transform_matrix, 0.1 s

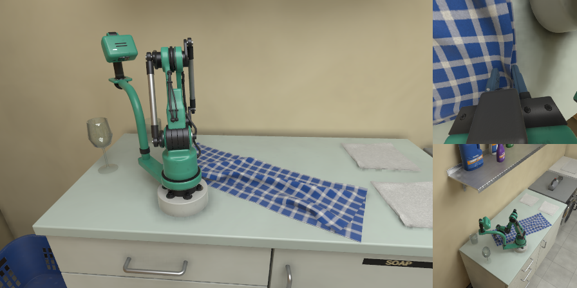R 93 149 25, -18 -25 -95, -93 -28 25, 22. Camera -315 -536 484, 57 69 -44, 77 -64 -2
matrix: 0.328 -0.928 -0.179 0.093 -0.926 -0.278 -0.254 0.149 0.186 0.249 -0.950 0.025; gripper: 0.022

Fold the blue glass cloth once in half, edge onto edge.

matrix: 0.323 -0.926 -0.198 0.083 -0.929 -0.270 -0.252 0.156 0.180 0.265 -0.947 0.025; gripper: 0.023
